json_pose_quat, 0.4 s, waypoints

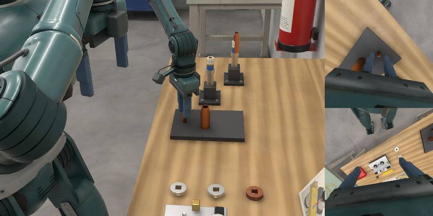R 285 -45 372, 0 0 -100, 0 100 0, 110. L 261 376 54, 0 1 -100, -71 71 0, 27. Base. Camera 667 -611 695, -38 78 -51, 91 41 -4
{"right": {"position": [0.285, -0.045, 0.372], "rotation": [0.001, 0.000, -1.000, 0.000], "gripper": 0.110}, "left": {"position": [0.261, 0.376, 0.054], "rotation": [0.002, -0.384, 0.923, 0.003], "gripper": 0.027}, "base": [0.000, 0.000, 0.000]}

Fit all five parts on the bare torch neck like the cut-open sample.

{"left": {"position": [0.261, 0.376, 0.031], "rotation": [-0.001, -0.386, 0.923, -0.004]}}
